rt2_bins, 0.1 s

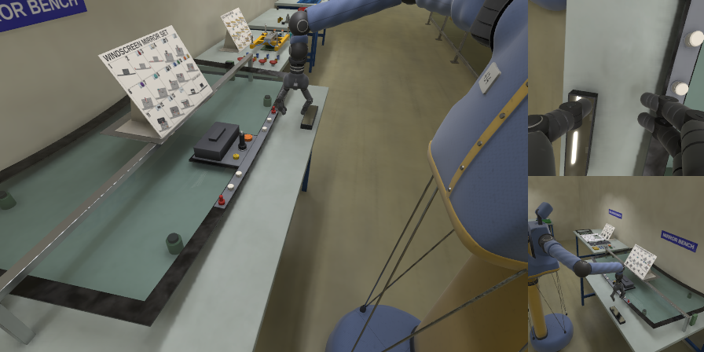R 576 -685 99, 1 0 -100, 100 4 1, 65, tips 0 -45 176, 15 43 178, -15 42 178. Base. Camera 444 540 701, 17 -76 -63, -98 -22 0

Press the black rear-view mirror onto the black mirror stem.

0 119 113 125 129 128 124 145 128 128 128 128 128 128 128 128 128 128 128 128
